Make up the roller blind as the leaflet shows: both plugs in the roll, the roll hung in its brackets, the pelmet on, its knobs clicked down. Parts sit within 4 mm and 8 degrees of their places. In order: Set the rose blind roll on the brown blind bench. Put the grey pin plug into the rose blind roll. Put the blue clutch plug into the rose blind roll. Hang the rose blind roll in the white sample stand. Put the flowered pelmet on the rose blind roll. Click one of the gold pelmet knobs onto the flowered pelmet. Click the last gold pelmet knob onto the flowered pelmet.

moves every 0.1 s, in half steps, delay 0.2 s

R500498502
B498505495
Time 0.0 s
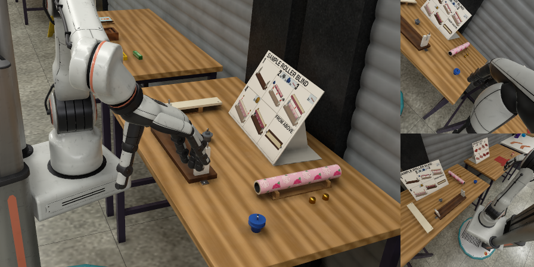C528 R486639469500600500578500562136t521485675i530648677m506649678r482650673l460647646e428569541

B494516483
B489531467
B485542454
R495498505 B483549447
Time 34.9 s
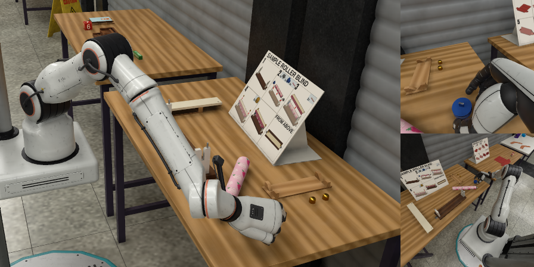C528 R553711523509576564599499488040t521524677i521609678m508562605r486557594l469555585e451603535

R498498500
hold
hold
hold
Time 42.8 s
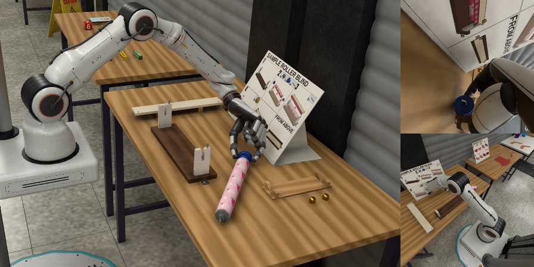C528 R550714614483567428597499476024t521534676i521596678m509564589r486561580l469559573e458606621

R494498481
R494496479
R495496487
hold
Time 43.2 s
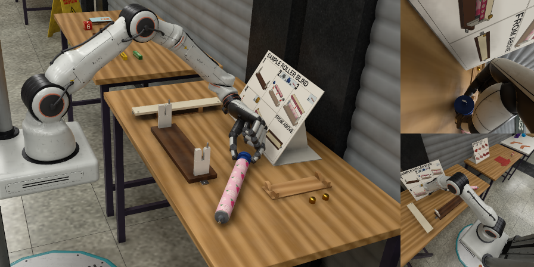C528 R550714612482563425597499476024t521534676i521596678m509564589r486561580l469559573e459606621

R500498498
hold
hold
R498498502498500500500
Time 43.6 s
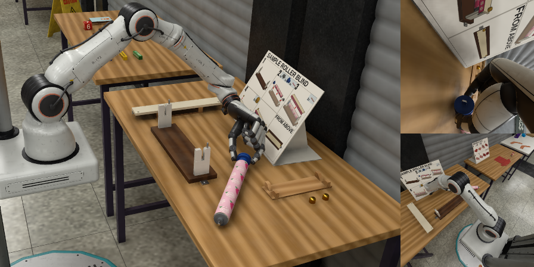C528 R549714610482564425597499476024t521534676i521596678m509564589r486561580l469559573e459605621

R499500506496498501500
R499500506
R499500504496498501500
R500500502
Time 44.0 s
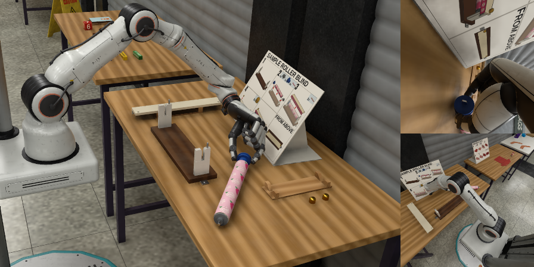C528 R550714611482562424597499476024t521534676i521596678m509564589r486561580l469559573e459606621

hold
hold
hold
R498498498504500499500
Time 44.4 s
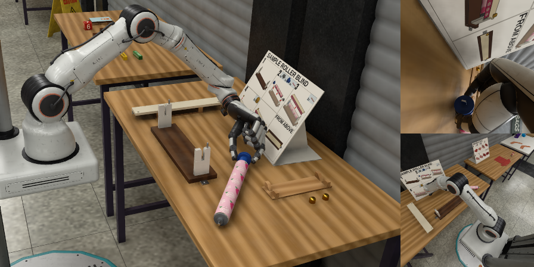C528 R550714612483561423597499477024t521534676i521596678m509564589r486561580l469559573e459607622

R496498499506500499500
R495498497506500499500
R497498496506500499500
R499496496506500499500
R499496496506500499500t499514497
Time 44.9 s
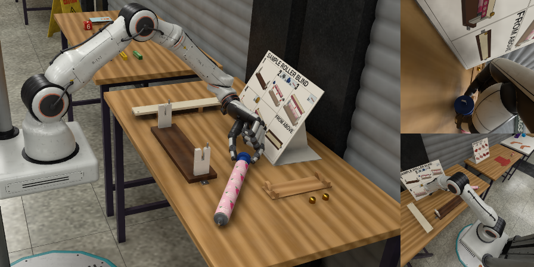C528 R549714612483563425597499477024t521534676i521596678m509564589r486561580l469559573e458605621

R498498498506500499500
R498498498506500499500
hold
hold
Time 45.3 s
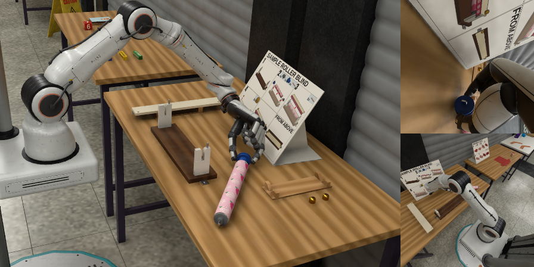C528 R549714612483567427597499477024t520535676i521596678m509564589r486561580l469559573e458603620

hold
R499496496504502497500
R501496494505504497500
R497498486502502500500t502513498
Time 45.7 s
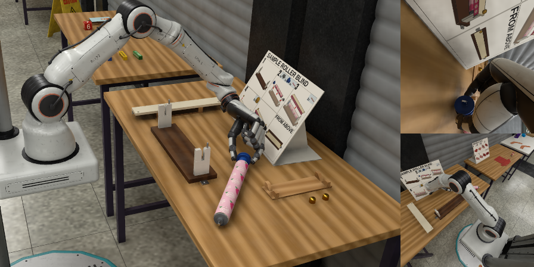C528 R549714612484568428597499477024t519535676i521596678m509564589r486561580l469559573e457603619

R493500477496500503500
R489502465489500504500
R488504460484502503500
R491504473488500502500
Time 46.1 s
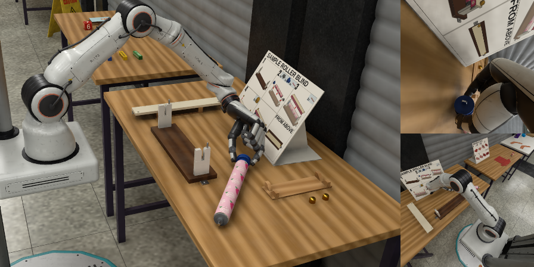C528 R549714608483568428597499476024t520534676i521596678m509564589r486561580l469559573e457602618

hold
R498498498
hold
R500498498498500500500
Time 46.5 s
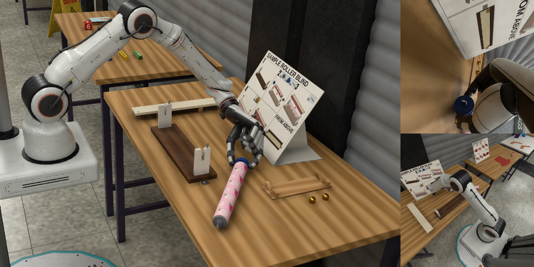C528 R547715604482563424597499476024t521534676i521596678m509564589r486561580l469559573e458603618

R500498498492500502500
R498500500488500502500
R498500500492500502500
R497500495
R496498480
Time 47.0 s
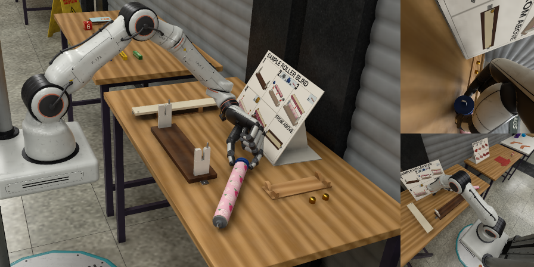C528 R547714603481560422597499476024t521534676i521596678m509564589r486561580l469559573e459605619

R492498469
R493498475
hold
hold
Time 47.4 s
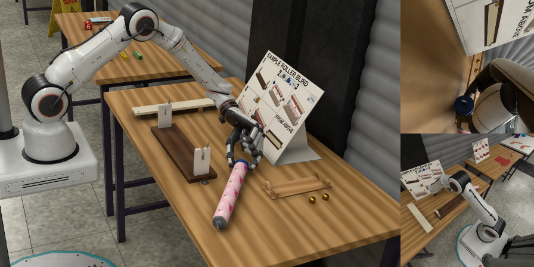C528 R546715600481558421597499476024t521534676i521596678m509564589r486561580l469559573e459604618

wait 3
R498498500
hold
hold
R500498500
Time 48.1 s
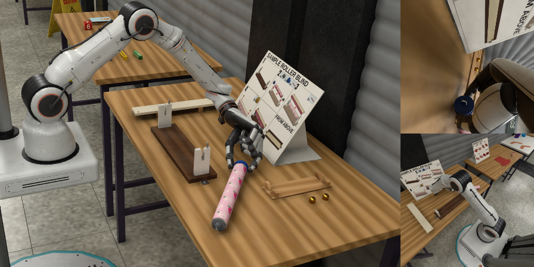C528 R546715599481558421597499476024t521534676i521596678m509564589r486561580l469559573e459604618

hold
Rt501511498i502490498
Rt500504499i500497499
Rt500499500i500501500
Rt500498500i500501500
Rt500498500i500501500
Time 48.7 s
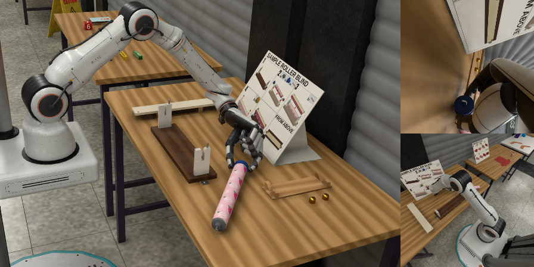C528 R546715599481558421597499476025t521534676i521597678m509564589r486561580l469559573e459604618

Rt500498500i500502500
Rt500495500i500506500m500499503r500499502l500499502
Rt501491500i500511500m500499508r500500505l500500504
Rt501493500i500509500m500499508r500498505l500499505
Rm500500509r500497509l502496505
Rm500499508l501497505
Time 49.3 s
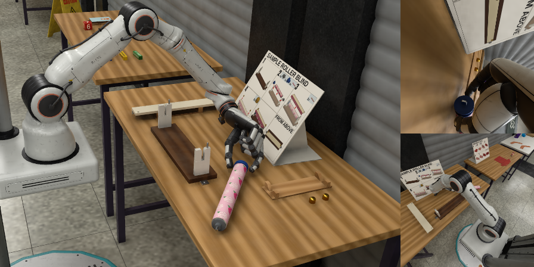C528 R546715599481558421597499476035t521527676i521604678m509563592r486560582l469559575e459604618

Rm500499507r500499507l501499505
Rr500500503l500501504
R498496500r500500502l500500503
R498494502r500500501
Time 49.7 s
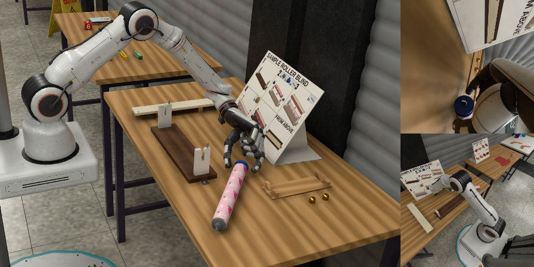C528 R546715599481558421597499476041t521523676i521609678m509562603r486557590l470555581e459604618

R501484506
R502474508
R504462507502500502500
R507456503505500503500l501500500
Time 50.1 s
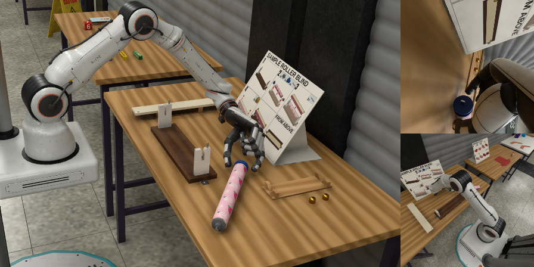C528 R546713600481558421597499476041t521523676i521609678m509562605r486557593l469556584e459603618

R512464489511502506500
R515476474518504509500
R515480473518506509500
R513478481515504505500
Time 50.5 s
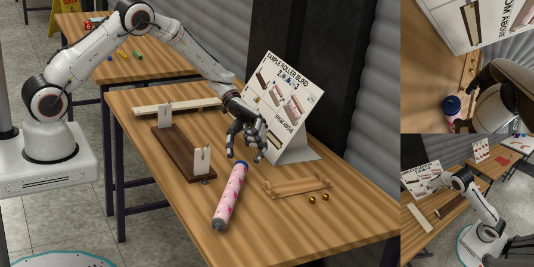C528 R548706601479560423597502476041t521523676i521609678m509562605r486557594l470556584e456599615

R507486493511502502500
hold
hold
hold
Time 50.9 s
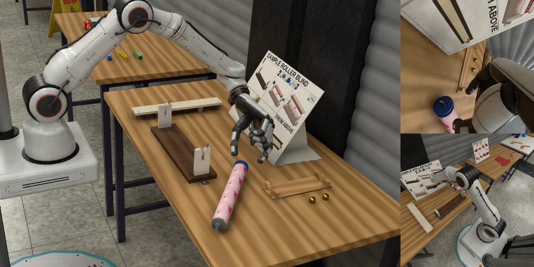C528 R551703597474567430596510473041t521523676i521609678m509562605r486557594l470556584e456596610

Rt500499501i500502501m500500502
Rt500491502i501512502m499501515r500500504l500499502
Rt500479502i504523502m498518547r499503537l502496520
Rt500469499i503530499m496561566r496538571l499513554
Rt501476498i504521498m498579552r495577570l491557565
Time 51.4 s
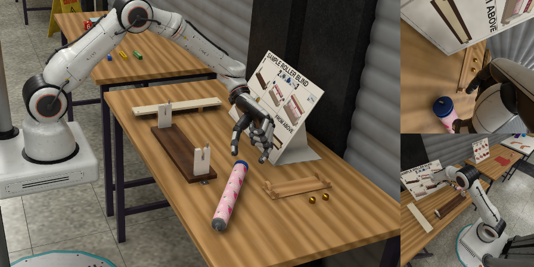C528 R551703597474568431596510473046t521520678i521614679m509561610r486557595l470555585e456596610

Rt500482497i506515497m499566521r497576538l486587539
R498498498m500526501r501547507l492569507
Rm500511499r501521498l499536491
Rr500514498l501514493
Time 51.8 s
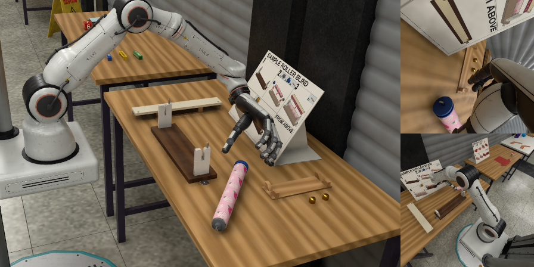C528 R551703597474568431596510473131t522488676i527644678m505639679r481625675l462609656e456596610

Ri500502499
Rt500505501i500499500m500498500r500500499l500499501
R496490491506502501500t500511501i500494500m500492500r500492500l500495503
R494478481515504505500t500515501i500491499m500488500r500488500l500491504
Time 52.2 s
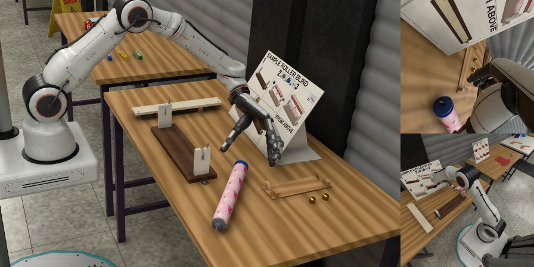C528 R551703597474568431596510473136t521484675i530646678m505649678r482649673l461644647e456596610

R493462467524504507500t500513500i500492499m500488500r500488500l500491504
R491452457530504508500t500512500i500491499m500488500r500488500l500492504
R486454440534504505500t500513500i500488500m500488500r500488500l499492502
R480464422533502504500t500515500i500487500m500488500r500488500l500488501
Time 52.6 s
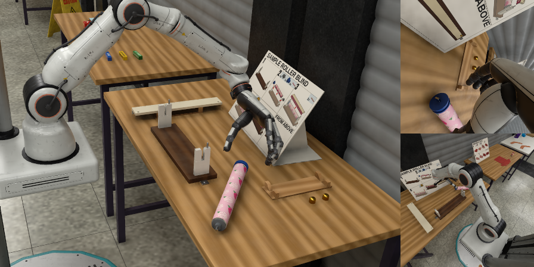C528 R550699594470573438595516473115t522500677i530635678m505637678r482637673l461632653e454591605

R466488413533502502500t500513500i500487500m500488500r500488500l500488501
R454508411531504500500t500510500i500487500m500488500r500488500l500488500
R458514421529506494500t500509500i500487500m500488500r500488500l500495500
R476504433528510486500t500501500i500495500m500490500r500495500l500496500
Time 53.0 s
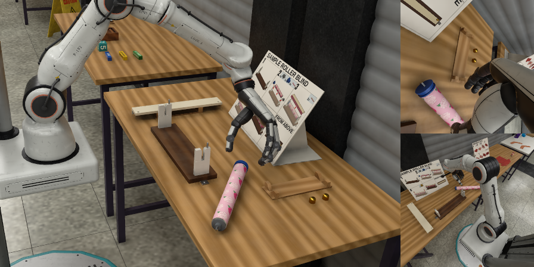C528 R546693582467583455594525476086t522515677i530622678m505624678r482623673l461620655e445581592

R491498447523510481500t500502500i500496500m500495500r500495500
R498502458518510480500t500498500i500500501m500501500
R496512472511508485500t500504500i500497500m500501500
R492520481504504491500t500502500i500499500m500498500
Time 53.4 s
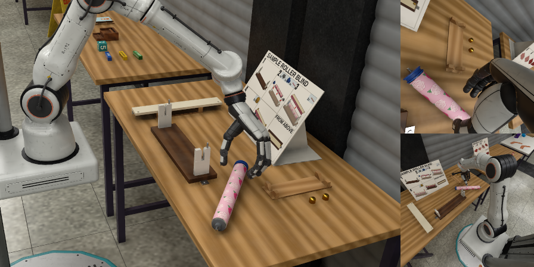C528 R540695567471592476594524477065t522523677i530609678m505609678r482611673l461612655e436575582

R492518489501502496500t500504500i500497500m500498500
Rt499500500i500501500m500499500
Rt500501500i500501500m500499500
Ri500501500
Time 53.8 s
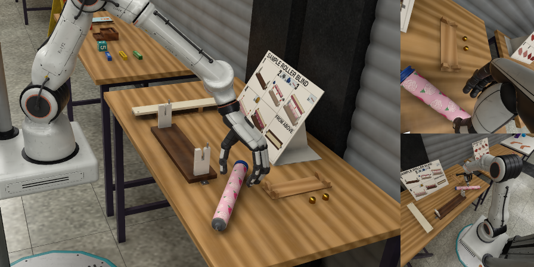C528 R539699562478596484595517474061t522525677i530607678m505608678r482608673l461611655e434574580

hold
R496512501
R492530502
R490540500
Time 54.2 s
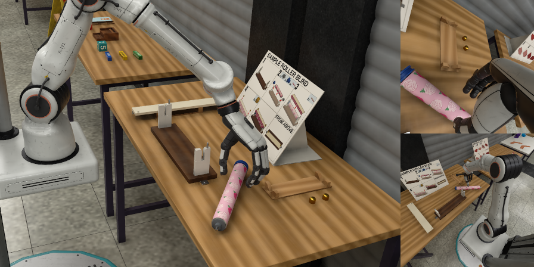C528 R539699562479596484595517474060t521526677i530607678m505607678r482608673l461611655e434574580

R490538500502498500500
R489534498
R491532496
R491530496
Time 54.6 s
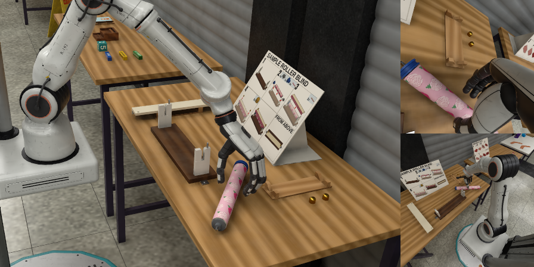C528 R538708562478596485595517475060t521526677i530607678m505607678r482608673l461611655e437576580

R491526496
R495516497
hold
hold
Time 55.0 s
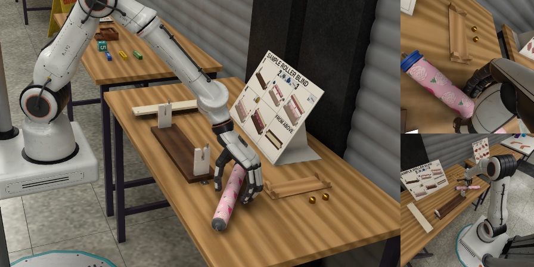C528 R536714561478596485595517475059t521526677i530607678m505607678r482608673l461611655e440577579

Rt500501500i500499500m500499500r500499500
Rt500505500i500495500m500495500r500495500l500496500
Rr500495500
Rt500504500i500495500m500495500r500495500l500496500
Rt500504500i500495500m500495500r500495500l500496500
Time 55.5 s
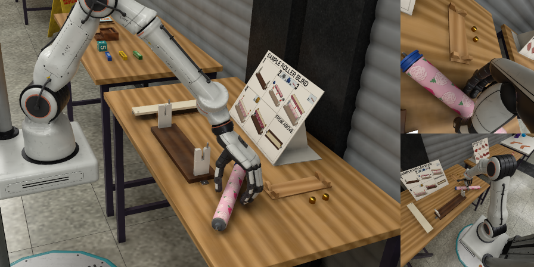C528 R536714561479597485595517475058t521527677i530606678m506606678r482608673l461611655e440577579

Rt500504500i500495500m500495500r500495500l500496500
Rt500504500i500495500m500495500r500495500l500495500
Rt500504500i500495500m500495500r500495500l500495500
Rt499500500i500499500m500495500r500495500l500495500
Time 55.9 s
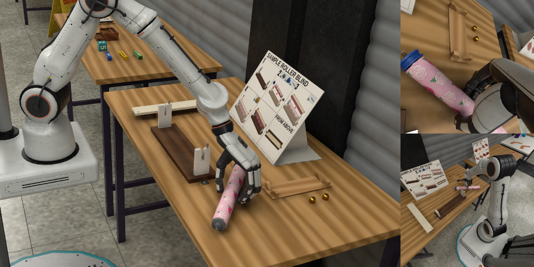C528 R536715561479596485595517475044t522533677i530598678m506598678r482600673l461604655e440577579

Rt500507498i500496499m500499499r500495500l500493500
Rt501518496i500492498m500498499
Rt502528493i500487497m500495498r500496499
Rt502527493i499486496m500493498r500495499
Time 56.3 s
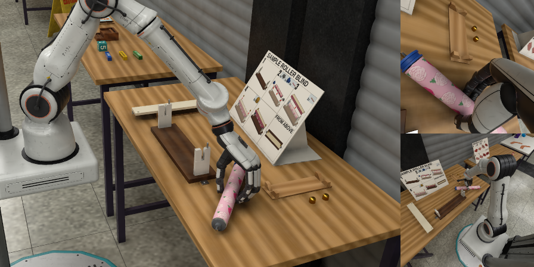C528 R536715561479596485595517475041t521533677i530596678m505595678r482594673l461599655e440577579

Rt502527493i499484496m501492498l500498500
hold
hold
R498480500r501495498
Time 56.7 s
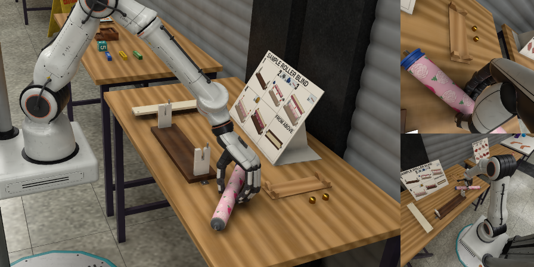C528 R536715561479596485595517475038t522536676i530595678m505595678r482593673l461594655e440577579

R498458500
R496432509498498500500
R492414522498494500500
R487406537498490500500
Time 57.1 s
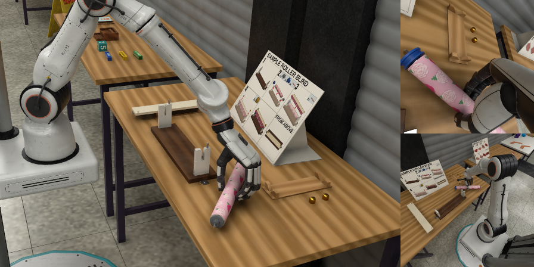C528 R536711561479596484595517475037t523536677i530595678m506595678r482592673l461593655e438576579

R481408549498488502500t499527492r500497499
R473412560501484504500
R464418566501482504500
R455430570501482504500
